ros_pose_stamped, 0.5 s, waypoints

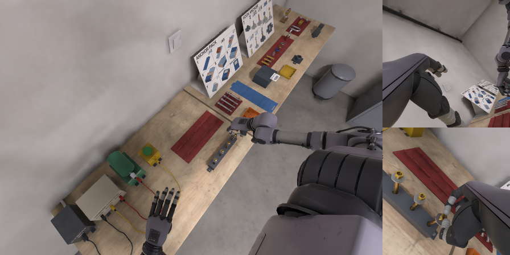R 254 -506 908, -6 -5 -100, 99 15 -7, 1, tips 15 35 108, 22 56 109, 5 45 64, -12 43 57, -28 39 52. L 275 -42 1079, 31 -85 -43, -15 40 -90, 96, tips 15 12 123, 26 -105 124, 5 -106 125, -16 -106 122, -40 -102 103. Base. Head -52 63. Camera 199 -49 1754, 28 -36 -89, -78 -62 0
right_pose: {position: {x: 0.2542, y: -0.5063, z: 0.9080}, orientation: {x: -0.650, y: -0.759, z: 0.037, w: 0.008}}
right_gripper: {position: 0.0008}
right_thumb: {thumb_x: 0.0152, thumb_y: 0.0348, thumb_z: 0.1083}
right_index: {index_x: 0.0217, index_y: 0.0564, index_z: 0.1088}
right_middle: {middle_x: 0.0050, middle_y: 0.0447, middle_z: 0.0644}
right_ring: {ring_x: -0.0117, ring_y: 0.0425, ring_z: 0.0574}
right_little: {little_x: -0.0275, little_y: 0.0391, little_z: 0.0523}
left_pose: {position: {x: 0.2750, y: -0.0416, z: 1.0791}, orientation: {x: -0.148, y: 0.831, z: -0.528, w: 0.094}}
left_gripper: {position: 0.0960}
left_thumb: {thumb_x: 0.0150, thumb_y: 0.0120, thumb_z: 0.1231}
left_index: {index_x: 0.0259, index_y: -0.1054, index_z: 0.1244}
left_middle: {middle_x: 0.0050, middle_y: -0.1062, middle_z: 0.1253}
left_ring: {ring_x: -0.0161, ring_y: -0.1063, ring_z: 0.1217}
left_little: {little_x: -0.0397, little_y: -0.1020, little_z: 0.1032}
base: {forward: 0.0000, left: 0.0000, turn_left: 0.000}
head: {pan: -0.900, tilt: 1.099}

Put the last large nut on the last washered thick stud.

right_pose: {position: {x: 0.2551, y: -0.5086, z: 0.9072}, orientation: {x: -0.645, y: -0.752, z: 0.138, w: 0.023}}
right_gripper: {position: 0.0000}
right_thumb: {thumb_x: 0.0156, thumb_y: 0.0393, thumb_z: 0.1070}
right_index: {index_x: 0.0218, index_y: 0.0529, index_z: 0.1070}
right_middle: {middle_x: 0.0050, middle_y: 0.0448, middle_z: 0.0643}
right_ring: {ring_x: -0.0115, ring_y: 0.0417, ring_z: 0.0569}
right_little: {little_x: -0.0271, little_y: 0.0385, little_z: 0.0531}
left_pose: {position: {x: 0.2749, y: -0.0417, z: 1.0794}, orientation: {x: -0.148, y: 0.831, z: -0.528, w: 0.094}}
left_thumb: {thumb_x: 0.0150, thumb_y: 0.0119, thumb_z: 0.1231}
